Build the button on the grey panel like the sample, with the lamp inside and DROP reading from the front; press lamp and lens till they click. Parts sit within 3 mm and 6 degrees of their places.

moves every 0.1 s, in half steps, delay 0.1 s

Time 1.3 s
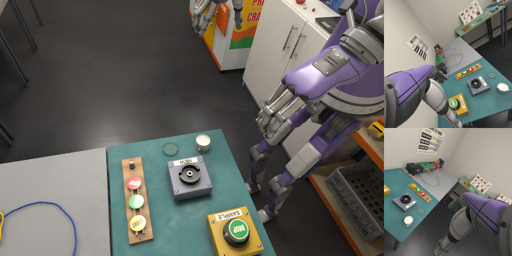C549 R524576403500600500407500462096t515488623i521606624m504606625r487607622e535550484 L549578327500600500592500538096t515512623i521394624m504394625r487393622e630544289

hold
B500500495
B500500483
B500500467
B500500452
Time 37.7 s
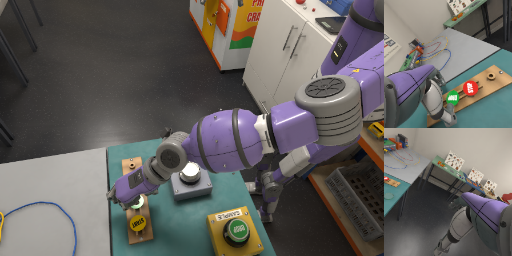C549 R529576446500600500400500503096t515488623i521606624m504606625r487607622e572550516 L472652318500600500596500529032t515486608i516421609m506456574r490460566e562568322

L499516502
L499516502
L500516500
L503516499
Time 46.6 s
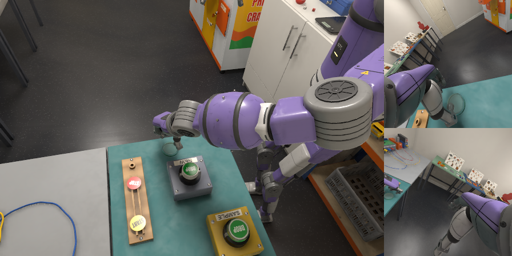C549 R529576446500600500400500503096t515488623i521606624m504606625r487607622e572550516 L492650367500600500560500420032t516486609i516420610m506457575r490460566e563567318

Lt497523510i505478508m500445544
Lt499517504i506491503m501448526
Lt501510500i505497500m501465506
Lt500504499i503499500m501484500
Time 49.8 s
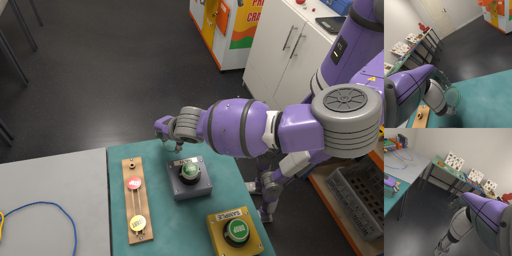C549 R529576446500600500400500502096t515488623i521606624m504606625r487607622e572550516 L494650363499600501560501420045t515484624i524423625m506424625r490460564e566568315

L535438434507506504500r500500497
L541446429507504504500r500500497
L540458426508504503500r500500497
L540472423508506503500
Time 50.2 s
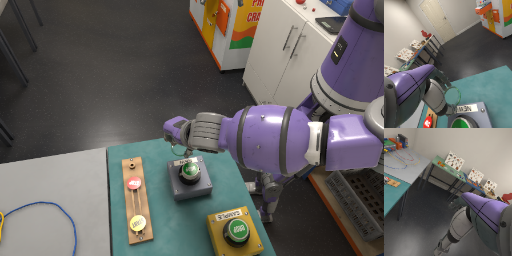C549 R529576446500600500400500502096t515488623i521606624m504606625r487607622e572550516 L500636351495600505557507418045t516484624i524424625m506425625r490460560e577561303

L534488431508506503500r500499497
L526504447505504503500
L514516468503504502500
L504522486r500499499
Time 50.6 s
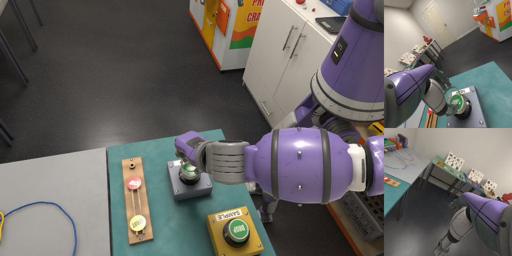C549 R529576446500600500400500503096t515488623i521606624m504606625r487607622e572550516 L508634336493599511553513416045t516484624i524424625m506425625r490459557e588561296

L499520497
hold
hold
hold
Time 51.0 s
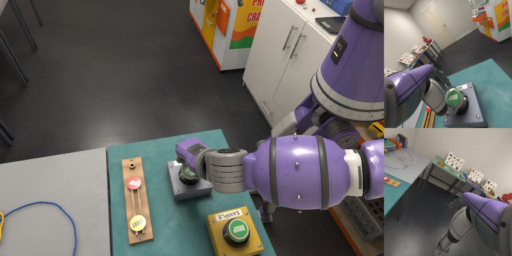C549 R529576446500600500400500503096t515488623i521606624m504606625r487607622e572550516 L508637335493599512552514416045t516484624i524424625m506425625r490458556e588563296

hold
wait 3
L500506500
L498510499503500499500
L498510499
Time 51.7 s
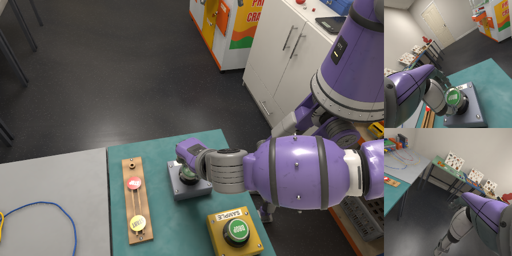C549 R529576446500600500400500503096t515488623i521606624m504606625r487607622e572550516 L508637335493599511552514416045t516484624i524424625m506425625r490458556e588563296

L500508500
L501504503
L499502504
L497500505
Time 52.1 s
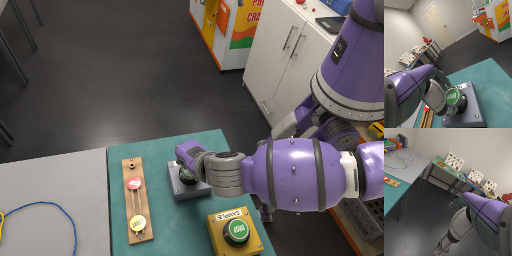C549 R529576446500600500400500503096t515488623i521606624m504606625r487607622e572550516 L508639335493599513552514416045t516484624i524424625m506425625r490458556e587564297

L498502503
L499502502498500499500
L499504502497500498500
L501504503493500496500e489488505
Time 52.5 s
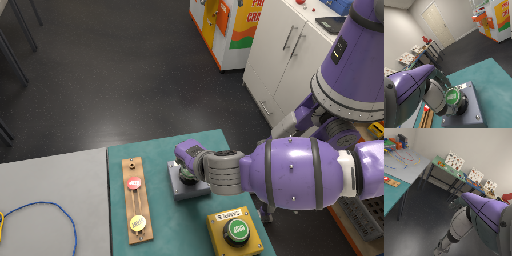C549 R529576446500600500400500503096t515488623i521606624m504606625r487607622e572550516 L508639336493599512552514416045t516484624i524424625m506425625r490458556e587564297

L501504503490500493500
L498502503487500491500
L499506502487500491500
L497502501491500496500
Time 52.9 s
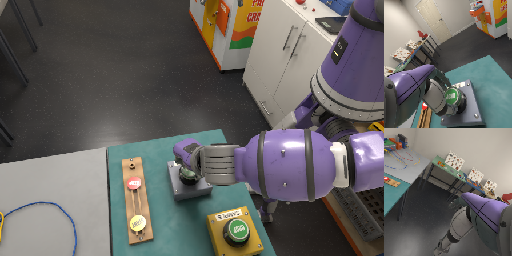C549 R529576446500600500400500503096t515488623i521606624m504606625r487607622e572550516 L508640336499600504553504415045t516485624i524424625m506425625r490458556e584562298

L498502499494500498500
hold
hold
L500504500
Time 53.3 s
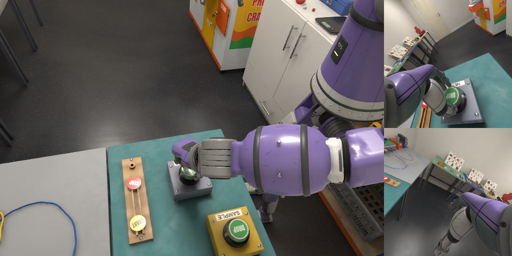C549 R529576446500600500400500503096t515488623i521606624m504606625r487607622e572550516 L507641336500600500553500415045t516485624i524424625m506425625r490458556e582561299

L500508500
L502508501
L502508501
L502510501
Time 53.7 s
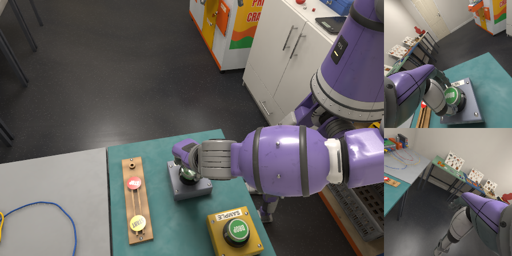C549 R529576446500600500400500503096t515488623i521606624m504606625r487607622e572550516 L508642336500600500553500415045t516485624i524424625m506425625r490458556e582562299

L502512501
hold
hold
L502510501501500498500t501483497i499508499m500508498r500499500
Lt500494500i500503500m500503500r500499500
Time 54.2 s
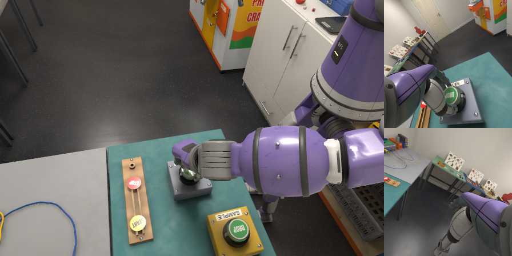C549 R529576446500600500400500503096t515488623i521606624m504606625r487607622e572550516 L507642336500600500553500415045t516485624i524424625m506425625r490458556e582562300

Lt500501500i500499500m500499500r500501500
Lt500501500i500498500r500501500
L503510499t500501500i500498500m500498500
Lt500502500i500498500m500498500
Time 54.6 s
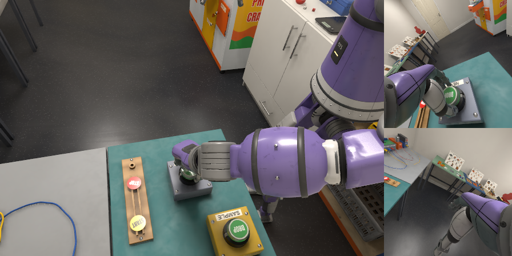C549 R529576446500600500400500503096t515488623i521606624m504606625r487607622e572550516 L508643336501600501553500415049t515487624i524423625m506424625r490458556e582563300

Lt500505500i500494500m500493500r500500502
Lt500509500i500489500m500488500r500501505
Lt500509500i500488500m500488500r500501505
Lm500492500r500501506
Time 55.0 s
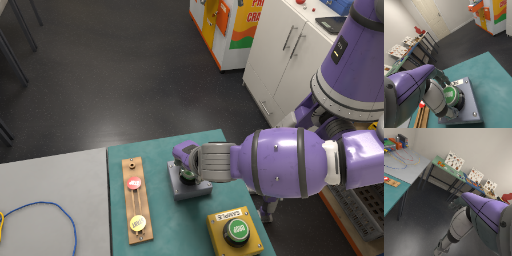C549 R529576446500600500400500503096t515488623i521606624m504606625r487607622e572550516 L508643336500600501553500415061t515492624i524416625m506416625r490458558e582563300

Lr500501505
hold
L500498500r500500502
L498482499
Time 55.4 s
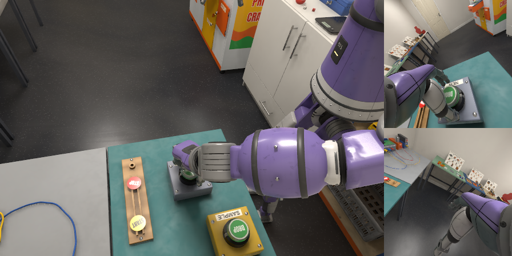C549 R529576446500600500400500503096t515488623i521606624m504606625r487607622e572550516 L508643336501600501553500415074t515498624i524408625m506409625r490460565e582563300

L499464497r500500501
L504442498
L512426493
L524418482
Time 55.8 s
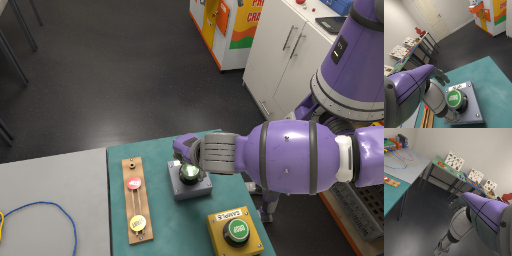C549 R529576446500600500400500502096t515488623i521606624m504606625r487607622e572550516 L508634336500600501553501415074t515498624i524408625m506408625r490460566e584559298

L538418468
L548434457
L551448452
L544460460
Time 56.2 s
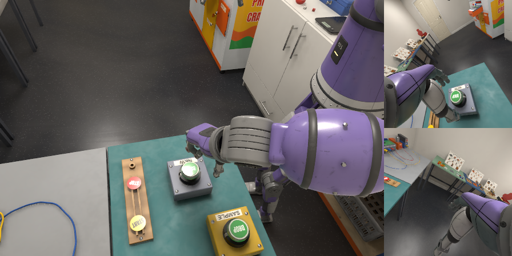C549 R529576446500600500400500502096t515488623i521606624m504606625r487607622e572550516 L517618328500600501553500415074t515498624i524408625m506408625r490460566e595553292

L532472471
L516484484
hold
L500500500
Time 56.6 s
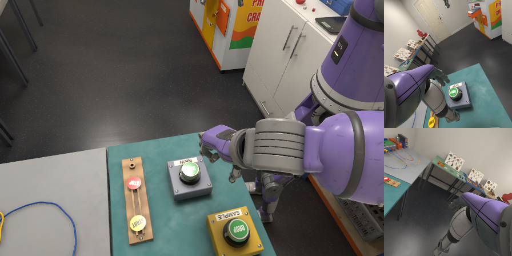C549 R529576446500600500400500503096t515488623i521606624m504606625r487607622e572550516 L522613323500600501553501415074t515498624i524408625m506408625r490460566e603551288

hold
hold
hold
hold
